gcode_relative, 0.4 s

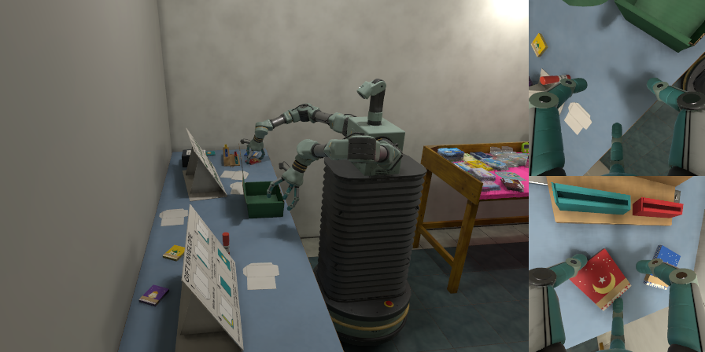R 535 -620 27, 22 -38 -90, -54 -81 21, 81, tips 0 -56 147, 34 19 144, -43 27 147. L 502 239 155, 44 0 -90, -45 -87 -22, 95, tips 0 56 147, 48 -28 147, -48 -28 147. Base. Camera 776 1685 896, -13 -91 -40, -99 14 0

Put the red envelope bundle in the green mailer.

T1 G91 G1 X-2.2 Y4.4 Z28.8 A0.0 B0.0 C0.0 S44.5
T1 M100 (thumb) 0.0 19.5 -4.6
T1 M100 (index) -16.7 -9.9 -6.0
T1 M100 (middle) 15.9 -16.0 -7.7
T2 G91 G1 X0.3 Y-0.3 Z-0.1 A0.0 B0.0 C0.0 S95.6
